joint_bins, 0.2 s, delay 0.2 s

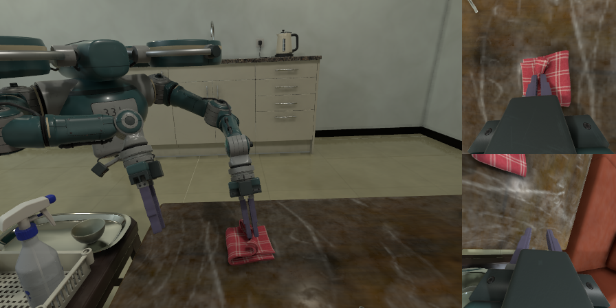R joints 86 22 -94 99 -121 84 -155, 427 -67 136, 45 -6 -89, 73 -55 41, 31. L joints 67 30 -81 65 69 -52 -2, 508 145 42, 40 -21 -89, -60 -79 -9, 6. Torso joints 205. Camera 892 -282 468, -68 65 -34, 70 72 -4

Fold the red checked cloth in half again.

128 128 128 128 128 128 128 100 128 128 128 127 128 128 126 68 128
